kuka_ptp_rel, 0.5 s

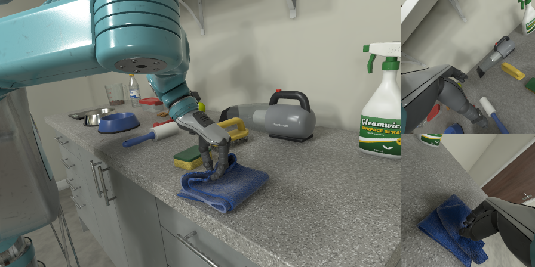R joints 110 64 -119 124 63 -100 142, 409 -380 42, 0 3 -100, 16 -99 -3, 2, tips 15 34 125, 22 51 126, 4 51 126. L joints 126 8 -80 88 -98 99 -102, 473 -23 344, 0 0 -100, -100 0 0, 96, tips 15 12 123, 21 -106 124, 4 -106 125. Torso joints 315. Camera 68 -784 291, 58 76 -29, 77 -63 -11

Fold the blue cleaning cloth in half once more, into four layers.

R: PTP_REL {A1 3.50, A2 2.50, A3 3.33, A4 -0.36, A5 4.20, A6 -2.01, A7 -5.02}
R: GRIP(0.0)
R: SET_index({index_x -0.6, index_y -1.0, index_z -1.0})
L: PTP_REL {A1 -0.04, A2 0.04, A3 -0.02, A4 -0.03, A5 -0.02, A6 -0.04, A7 -0.06}
